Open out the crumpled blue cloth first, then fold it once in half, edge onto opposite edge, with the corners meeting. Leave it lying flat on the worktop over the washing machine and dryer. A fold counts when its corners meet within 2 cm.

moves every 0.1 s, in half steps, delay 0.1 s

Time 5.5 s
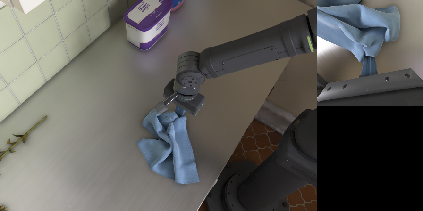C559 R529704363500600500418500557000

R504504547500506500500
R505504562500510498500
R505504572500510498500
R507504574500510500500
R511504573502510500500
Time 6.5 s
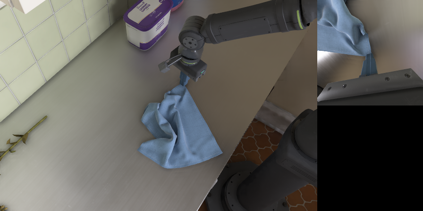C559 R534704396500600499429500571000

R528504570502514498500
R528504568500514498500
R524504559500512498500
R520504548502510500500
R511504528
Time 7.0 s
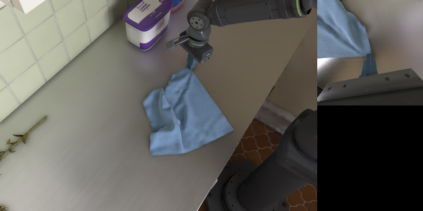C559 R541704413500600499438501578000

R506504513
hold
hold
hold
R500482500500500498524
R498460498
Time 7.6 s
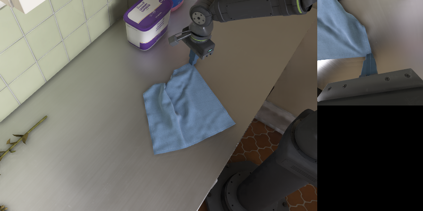C559 R542703415500600500439500579000

R489446492
R479446482500498500500
R465456471500484500500
R454468459500468500500
R437476446500458500500
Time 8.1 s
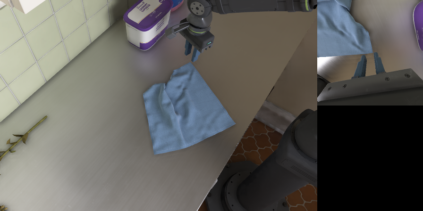C559 R536691411500600500433500574024

R425478434500454500500
R415480428500452500500
R416480426500454500500
R417482428500456500500
R419480431500456502500
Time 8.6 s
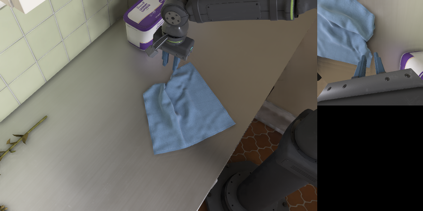C559 R516685393501600501409500541024

R435484444498462502500
R454488459498474500500
R474494477500486500500
hold
hold
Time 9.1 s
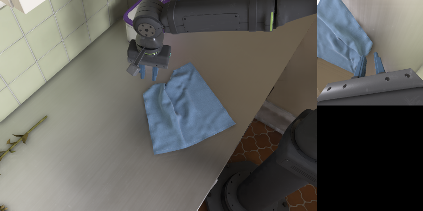C559 R503682381501600501401501517024

hold
hold
R499506504500488500500
R499512506500474500500
R500520510500460500500
R502524513498450502500
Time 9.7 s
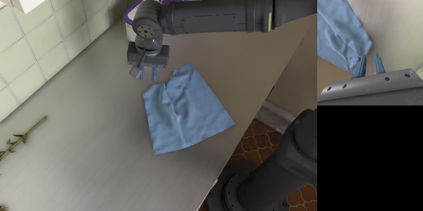C559 R503684382500600501400500500024

R499528514498444500500
R499528514500440500500
R498528512500442500500
R500526512500446502500
R500522510500454500500
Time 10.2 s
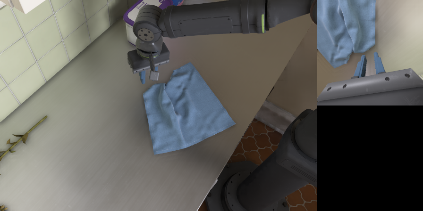C559 R503692386500600500413500450024

R501516506500466500500
R499510504500482500500
hold
hold
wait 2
R500510498500500500476
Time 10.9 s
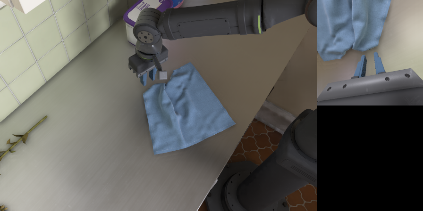C559 R503694387500600500422500437024

R500518498
R501524496
R503522496
R503520496
R502518498
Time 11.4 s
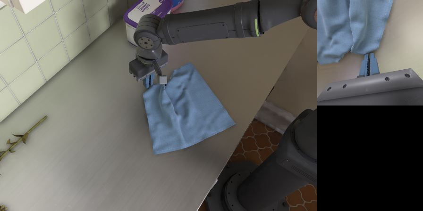C559 R503699386500600500422500437000

R500518498
R500518498
R500516498
R500512500
R500506500
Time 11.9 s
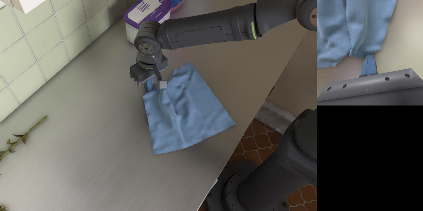C559 R504703386500600500422500437000

hold
hold
R482502509
R462502518
R449504523500502500500
R447502525500504500500
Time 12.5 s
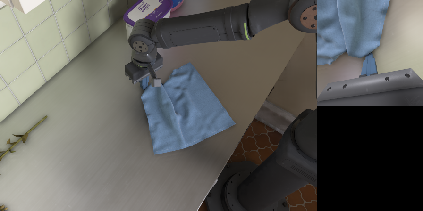C559 R497704389500600500422500437000

R444502527500506500500
R446504527
R444502527500504502500
R444502527500504502500
R451502524
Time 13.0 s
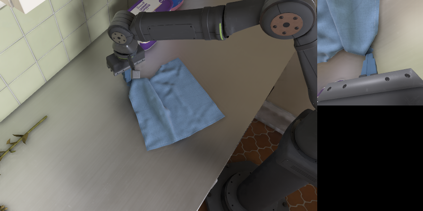C559 R483704396500600499419500441000

R462502520500502500500
R477502512
hold
R498502500
hold
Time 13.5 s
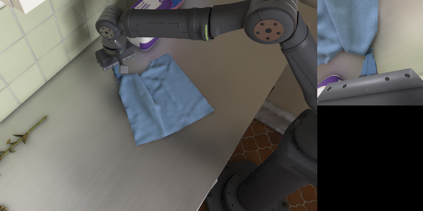C559 R477704398500600499419500441000

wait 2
R482502485502492500500
R465504467502484500500
R453504455502478500500
R454504453500476502500
R455504445500476502500
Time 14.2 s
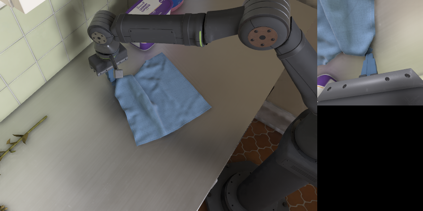C559 R470704392500600501426500432000

R458504442500478500500
R460504438500480500500
R464504439500482502500
R471504444500484502500
R476504453500486500500
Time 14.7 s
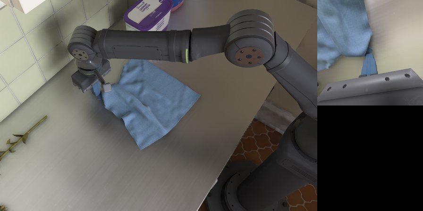C559 R460704377499600501440500420000

R487504473
R494504489
hold
hold
hold
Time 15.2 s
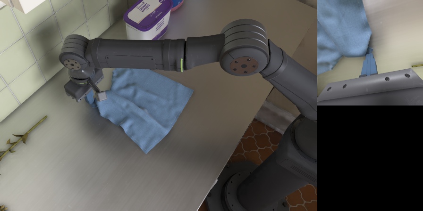C559 R458704372500600501444500417000

R500482498500498500524
R502460498
R504444501
R506446501498504500500
R506456499498524500500
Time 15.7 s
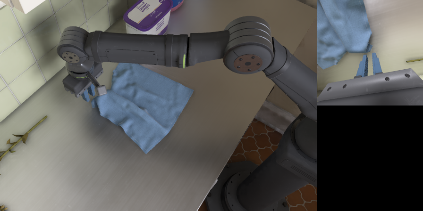C559 R458695372500600501445500417023

R506466499500546500500
R508472499500558500500
R510476500500562500500
R510476500500564500500
R510476500500560500500
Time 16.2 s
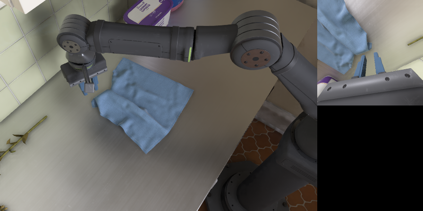C559 R461686372500600500411500455024

R508482499498550500500
R508486499498538500500
R504494501500520500500
hold
hold
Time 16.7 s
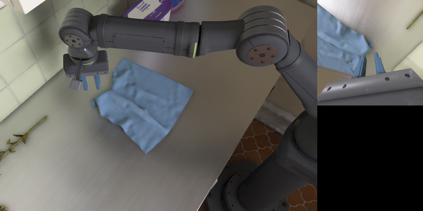C559 R462683372499600500402499482024

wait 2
R497514493500492500500
R492528488500484500500
R487544481500474500500
R487550479500470500500
R489548482500474500500
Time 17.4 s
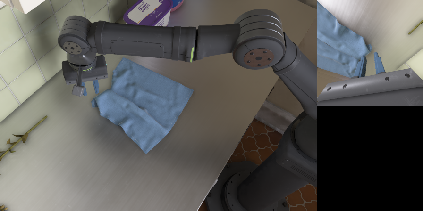C559 R460690369500600500405500468024

R490536486500480500500
R493520493500488500500
hold
hold
hold
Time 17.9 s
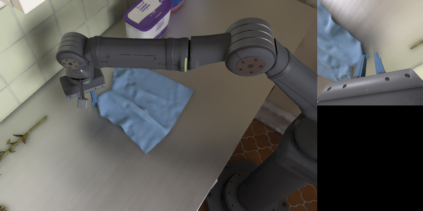C559 R459696366500600500410500457024

hold
R502516500
R502530500500502500500
R500530502
R500520500
R500518500
